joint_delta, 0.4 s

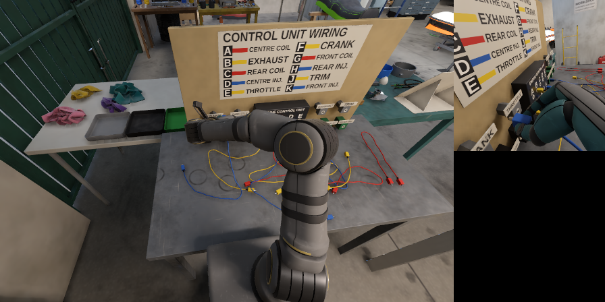R joints 18 32 54 103 84 -76 4, 584 76 242, 82 2 -57, 2 -100 0, 3, tips 14 28 104, 13 50 105, 6 38 53. Torso joints 587. Base. Head -8 49. Camera 17 148 706, 65 -9 -75, -14 -99 0

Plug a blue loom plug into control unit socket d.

R689408500597475663494497t502509497i502489496m500500501 B500500500
